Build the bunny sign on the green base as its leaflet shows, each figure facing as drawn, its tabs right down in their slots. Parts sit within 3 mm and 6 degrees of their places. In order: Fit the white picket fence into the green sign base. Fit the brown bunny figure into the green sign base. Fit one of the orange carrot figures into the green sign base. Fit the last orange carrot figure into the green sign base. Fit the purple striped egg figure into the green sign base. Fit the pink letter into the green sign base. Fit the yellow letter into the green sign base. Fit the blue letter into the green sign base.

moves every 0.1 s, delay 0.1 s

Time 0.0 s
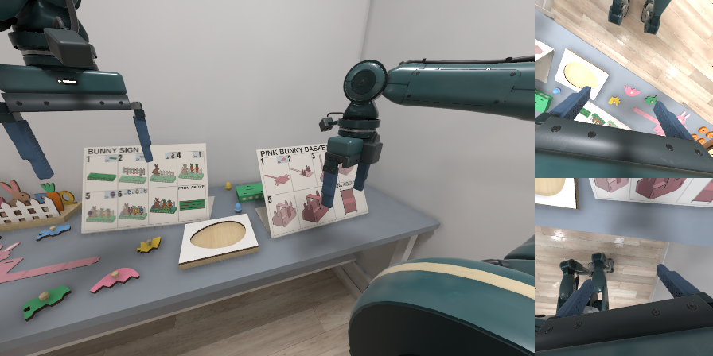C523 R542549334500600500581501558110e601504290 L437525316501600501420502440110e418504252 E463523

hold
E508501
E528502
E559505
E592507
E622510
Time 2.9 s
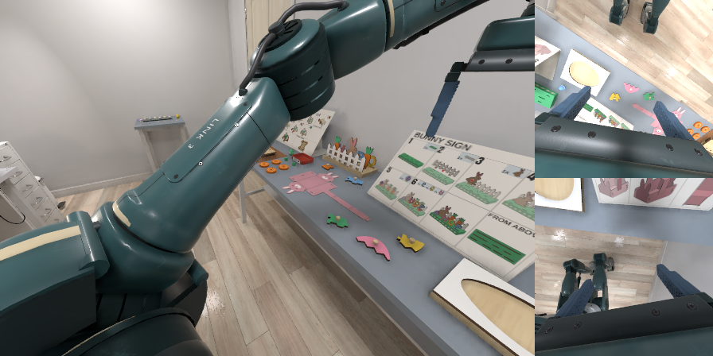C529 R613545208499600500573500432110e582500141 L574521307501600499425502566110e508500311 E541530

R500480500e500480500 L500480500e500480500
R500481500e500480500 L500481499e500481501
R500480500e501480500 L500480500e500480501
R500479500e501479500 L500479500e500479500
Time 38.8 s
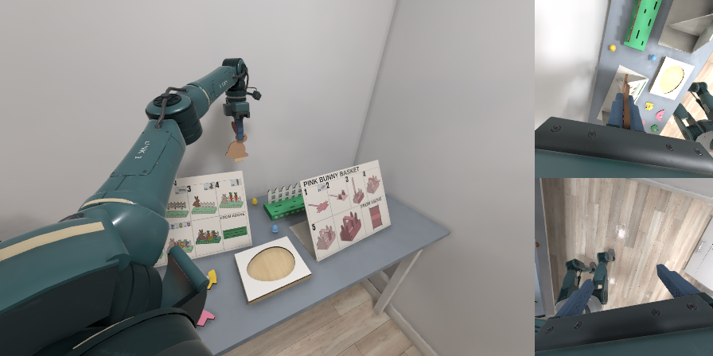C529 R613547208499600500573501432110e579501140 L476552412499600501545502411006e450520341 E541530

B543475476
B536479480
B528483485
B520488490
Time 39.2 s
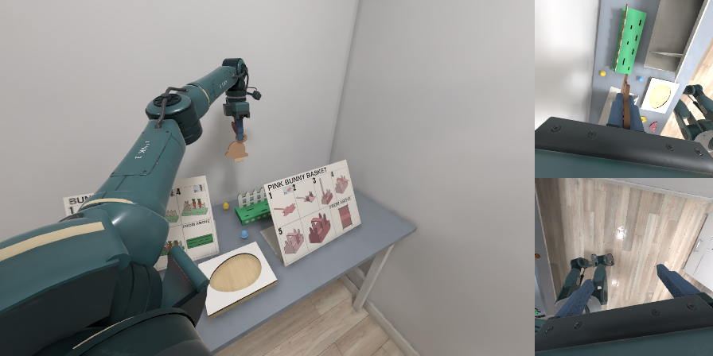C529 R612547208499600500573501432110e580501140 L476552412499600501545502411006e451520342 E541530

B511494494
hold
hold
hold
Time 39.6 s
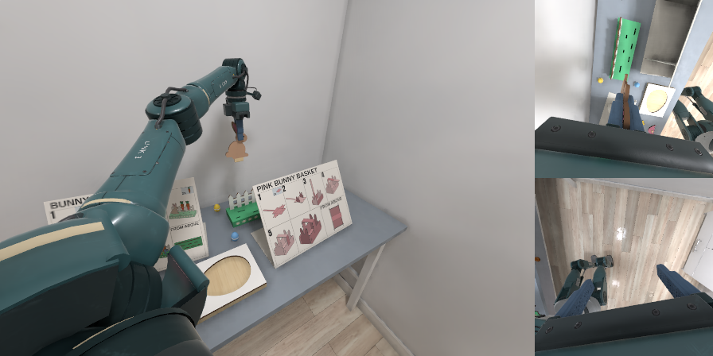C529 R613547208499600500573501432110e582501140 L476552412499600501545502411006e454520343 E541530

hold
hold
hold
hold
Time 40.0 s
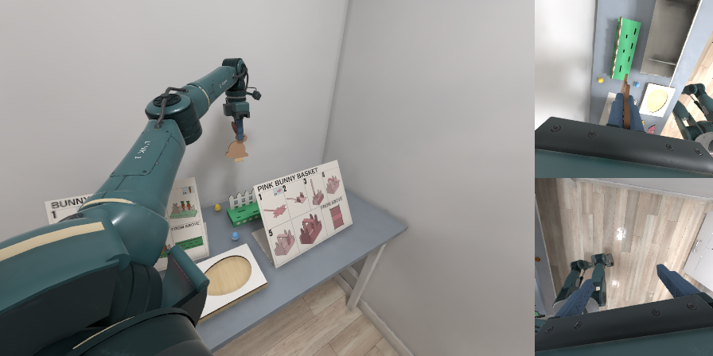C529 R613547208499600500573501432110e582501140 L476552412500600502545502411006e454520343 E541530

L499507500
L498516501
L497529503
L498540504500499500500
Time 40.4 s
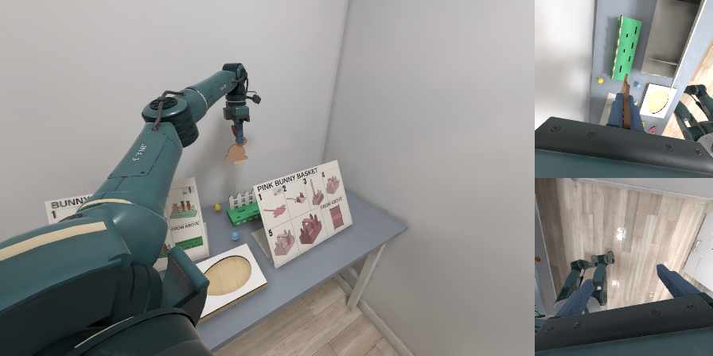C529 R613547208499600500573501432110e582501140 L475557412499600502545502411006e452522343 E541530

L498548504
L498550504
L498551504
L499551503500499499500
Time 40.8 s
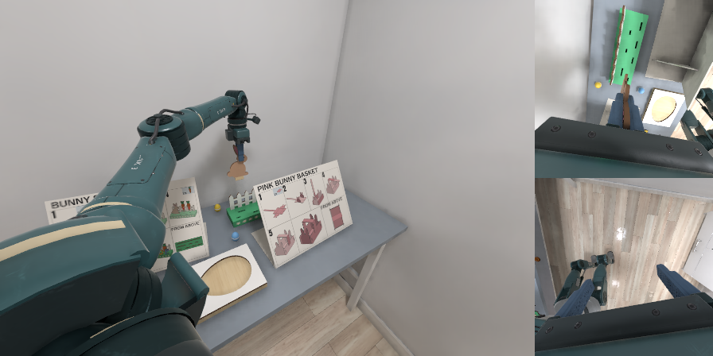C529 R613547208499600500573501432110e582501140 L474577414499600501546502411006e446530344 E541530

L499551502
L499551501
L498549501
L499545501
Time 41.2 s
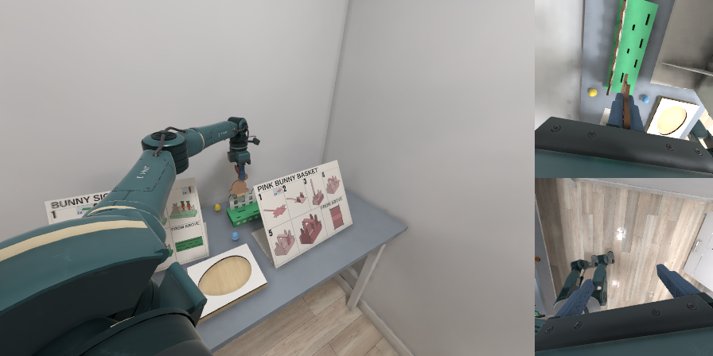C529 R613547208499600500573501432110e582501140 L474598414500600501547501412006e443539345 E541530

L500535501
L500526501
L500517501
L500511500
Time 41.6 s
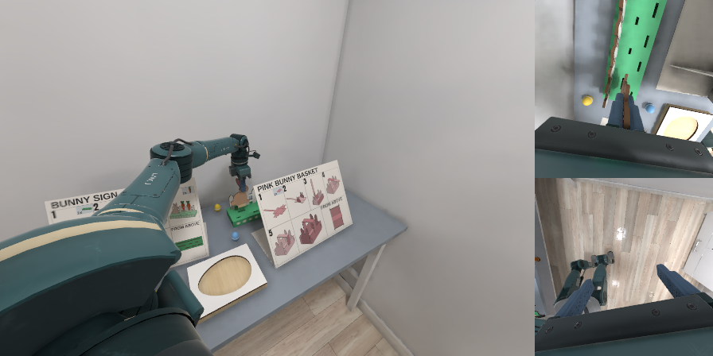C529 R613547208499600500573501432110e582501140 L474612415500600501547501412006e444545345 E541530

L500505500
hold
hold
hold
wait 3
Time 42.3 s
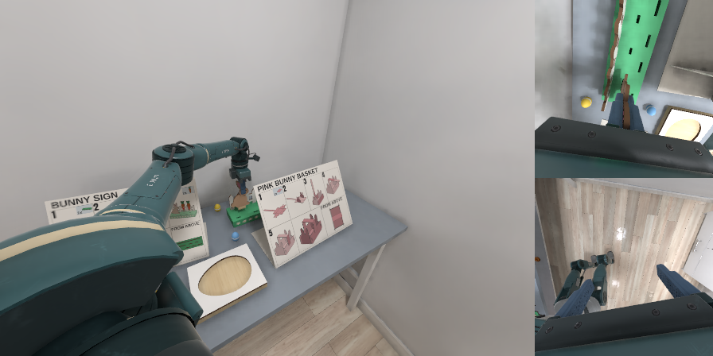C529 R613547208499600500573501432110e582501140 L474614415500600501547501412006e445547345 E541530

hold
L499500500
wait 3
L499501500
L498503499
L497504499
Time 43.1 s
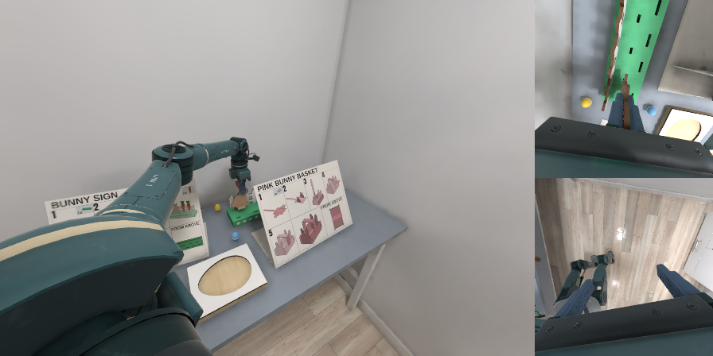C529 R613547208499600500573501432110e582501140 L473614415500600501547501412006e445547345 E541530

L498505499
L499505500
L500505500
L501505500
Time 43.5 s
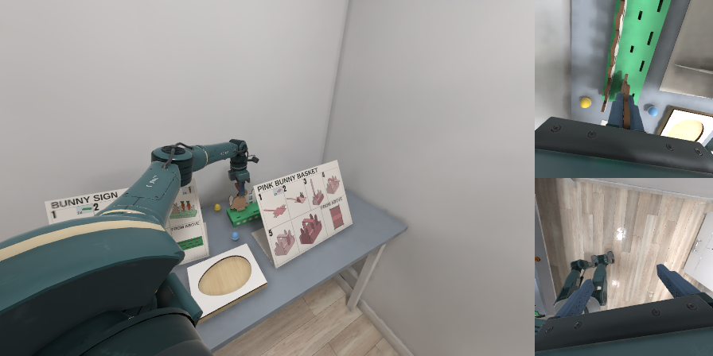C529 R613547208499600500573501432110e582501140 L472616415500600501547501412006e444547345 E541530

L500505500
L500505500
L499507500
L499509501
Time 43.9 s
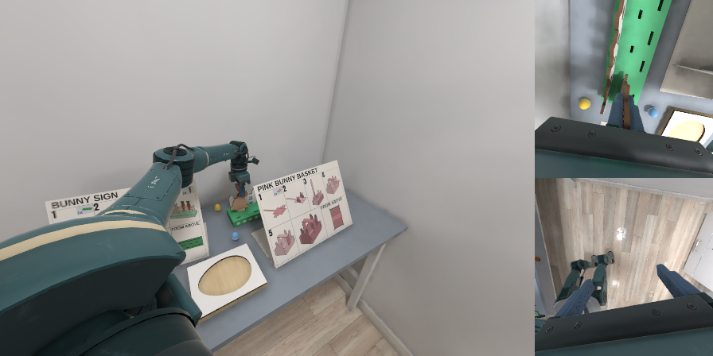C529 R613547208499600500573501432110e582501141 L473618415500600502547501412006e445548346 E541530

L500501501
L499501501
hold
hold
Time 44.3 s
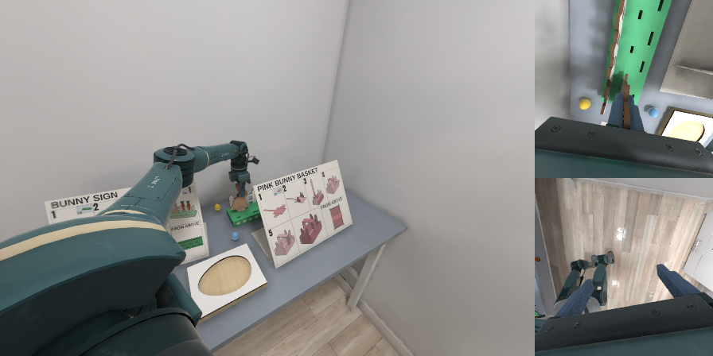C529 R613547208499600500573501432110e582501140 L473618415500600501547501412006e445548345 E541530

L499501500
hold
hold
L500501500500499500500
L501502501
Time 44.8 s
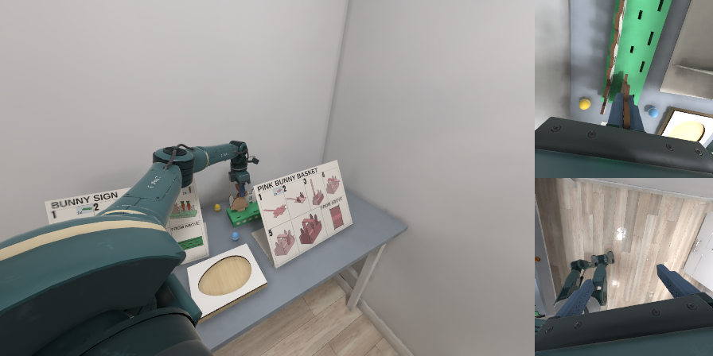C529 R613547208499600500573501432110e582501140 L473618415500600501547501412006e445548345 E541530

hold
L501503500
L500505500
L500507500500500500500
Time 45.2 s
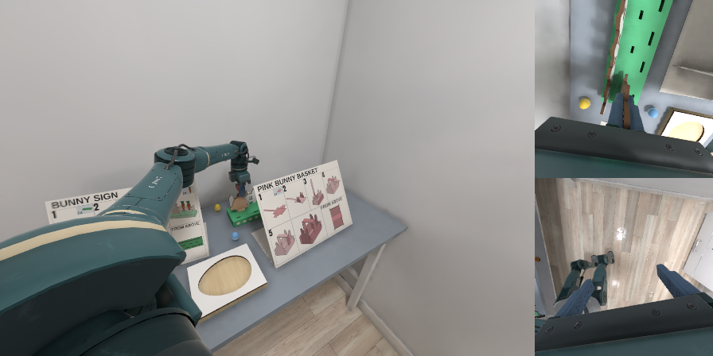C529 R613547208499600500573501432110e582501141 L473618415500600501548502412006e445548346 E541530

L500509501
L499511500
L499513500
L499501501
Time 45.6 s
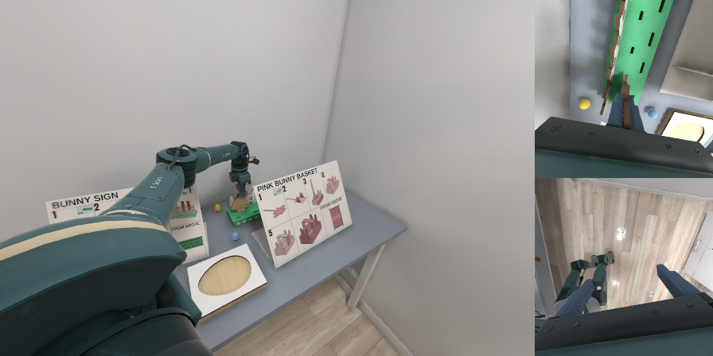C529 R612547208499600500573501432110e582501141 L473618415499600502548502412006e446549346 E541530

hold
hold
L500501500
hold
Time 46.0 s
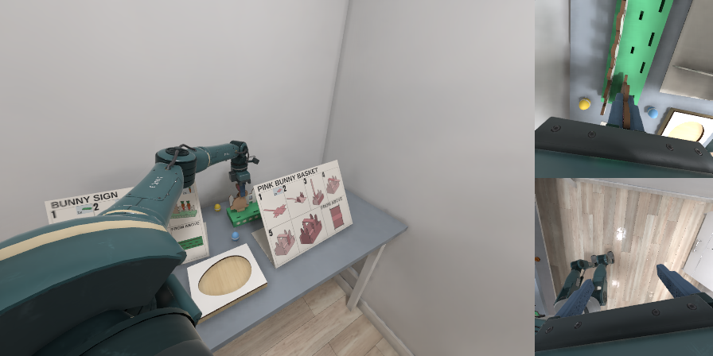C529 R613547208499600500573501432110e582501140 L473618415500600501548501412006e446549346 E541530

hold
L500501500
L500499499
L500497500
L502495501
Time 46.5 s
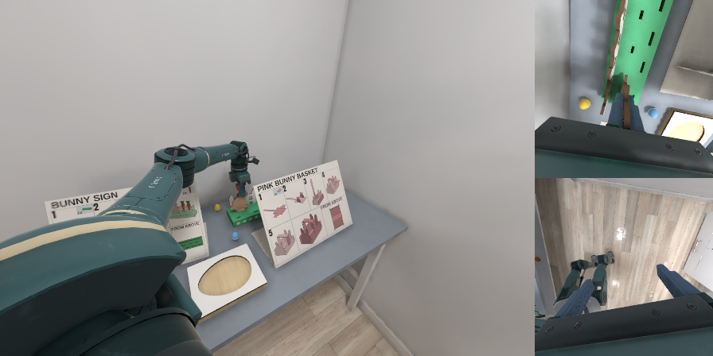C529 R613547208499600500573501432110e582501140 L473618415499600501548501412006e445548345 E541530

L503496501
L503500501500501500500
L502504501
L501506500
